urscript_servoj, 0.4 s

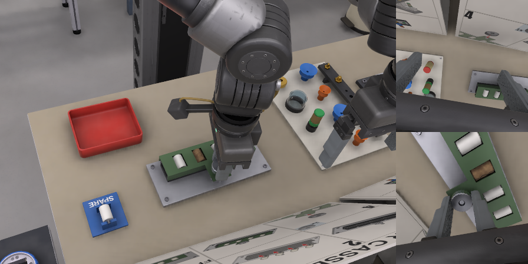R joints 79 12 -112 78 -64 -6 79, 532 -121 53, 0 0 -100, -98 21 0, 28. L joints 47 -15 -17 64 7 -112 16, 631 45 178, 0 0 -100, 0 -100 0, 110. Torso joints 892. Camera 856 -351 635, -54 29 -79, 33 94 12
servoj([1.3756, 0.2065, -1.9548, 1.3563, -1.1126, -0.1002, 1.3767]) # right
rq_move(191) # right
servoj([0.8124, -0.2617, -0.2992, 1.1130, 0.1143, -1.9588, 0.2869]) # left
rq_move(0) # left
set_torso([0.892])

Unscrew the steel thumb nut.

servoj([1.4644, 0.1644, -2.1432, 1.3843, -0.9688, 0.0021, 0.5599]) # right
rq_move(254) # right
servoj([0.8152, -0.2626, -0.2986, 1.1095, 0.1144, -1.9592, 0.2869]) # left
set_torso([0.891])
